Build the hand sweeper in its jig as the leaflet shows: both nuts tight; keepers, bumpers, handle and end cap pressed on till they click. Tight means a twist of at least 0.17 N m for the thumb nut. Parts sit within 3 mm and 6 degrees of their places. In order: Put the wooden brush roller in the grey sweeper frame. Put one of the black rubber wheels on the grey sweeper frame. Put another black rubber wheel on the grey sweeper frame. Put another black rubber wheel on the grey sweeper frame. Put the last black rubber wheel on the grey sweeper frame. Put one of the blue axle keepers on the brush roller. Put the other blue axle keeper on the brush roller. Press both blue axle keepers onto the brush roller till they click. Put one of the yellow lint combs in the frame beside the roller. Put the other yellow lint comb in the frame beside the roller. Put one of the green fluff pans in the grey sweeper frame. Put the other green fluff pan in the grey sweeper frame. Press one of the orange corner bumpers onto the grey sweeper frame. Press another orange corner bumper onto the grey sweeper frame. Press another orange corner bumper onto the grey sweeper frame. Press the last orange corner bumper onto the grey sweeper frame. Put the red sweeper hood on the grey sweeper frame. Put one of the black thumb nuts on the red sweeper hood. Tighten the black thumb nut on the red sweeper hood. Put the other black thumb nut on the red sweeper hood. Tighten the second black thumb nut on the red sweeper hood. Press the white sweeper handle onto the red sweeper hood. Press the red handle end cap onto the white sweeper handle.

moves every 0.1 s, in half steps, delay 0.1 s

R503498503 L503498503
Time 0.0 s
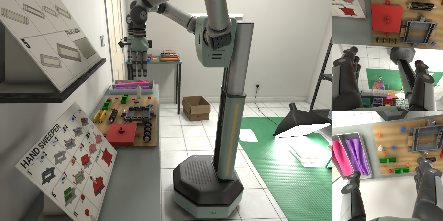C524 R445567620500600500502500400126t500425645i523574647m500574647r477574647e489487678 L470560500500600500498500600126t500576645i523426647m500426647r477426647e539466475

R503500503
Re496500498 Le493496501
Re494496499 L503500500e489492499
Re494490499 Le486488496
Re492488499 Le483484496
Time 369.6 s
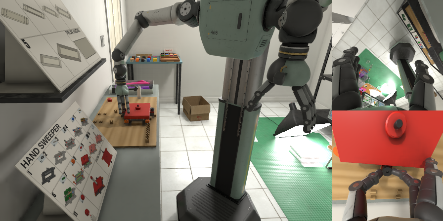C524 R434632553502599489521488403017t500481644i523587641m500516646r477588640e465508605 L573560378500600500428500569126t500576645i523426647m500426647r477426647e636450399

R506498501500552500500t500523489i500494503m500465480r500498501
R506498501500548500500t500526487m500461476
R504498499500530500500t500529485i500495502m500458472r500498501
Rt500530484i500496502m500456470
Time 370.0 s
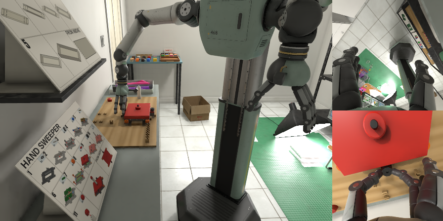C524 R434632553498599489486489402017t500481644i523582643m500516646r477585642e465507606 L573560378500600500428500569126t500576645i523426647m500426647r477426647e636450399

Ri500496502r500498501
hold
Rt500523489i500499500m500465480
Rt500508497i500501499m500487495r500501500
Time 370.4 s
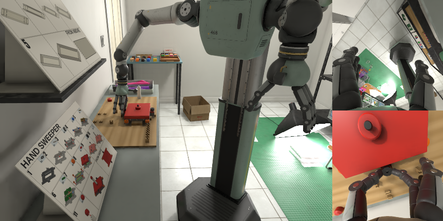C524 R434632553498599489481489402017t500481644i523578645m500516646r477583643e465507606 L573560378500600500428500569126t500576645i523426647m500426647r477426647e636450399

R506496498500494500500t500499500i500502499m500500501
R506498498500482500500m500501500
R504498499500468500500
R503498500500452500500t500500499m500500499r500499500
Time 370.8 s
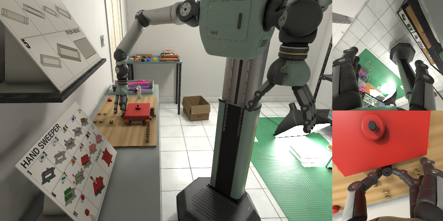C524 R434632553499599489490489401021t500479644i523580644m500518647r477584643e465507605 L573560378500600500428500569126t500576645i523426647m500426647r477426647e636450399

R502498499500442500500t500498500m500502500
R502498499500448500500t500497500m500503500r500501499
R503498500500460500500r500501499
R501498502500478500500m500501500
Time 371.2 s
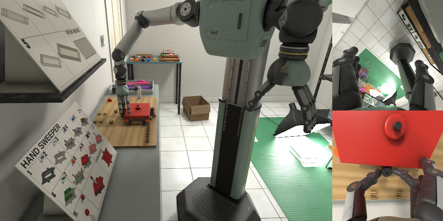C524 R435632553503599489528489405026t500477644i523580644m500520646r477584643e465508605 L573560378500600500428500569126t500576645i523426647m500426647r477426647e636450399

hold
Ri500511494m500502500r500509494
Rt500500501i500514492r500513491
Ri500521486m500499500r500518487
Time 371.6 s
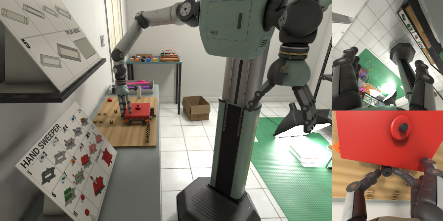C524 R435632553504599490534489407028t500476644i523584642m500521646r477587641e464509604 L573560378500600500428500569126t500576645i523426647m500426647r477426647e636450399

Rt500503501i500515489m500496500
R501498502t500504500
Rt500505500m500496500
Rt500505500m500496500
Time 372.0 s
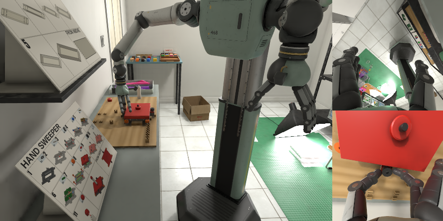C524 R435632553504599490534489406023t500478645i523602630m500519647r477602629e464509604 L573560378500600500428500569126t500576645i523426647m500426647r477426647e636450399

Rt500505499m500492498
Rt500515494i500497503m500476489r500497502
Rt500525488i500494505m500462478r500494505
Rt500529485i500494505m500458473r500494505
Rt500530484i500494505m500457472r500494505
Ri500494505r500494505
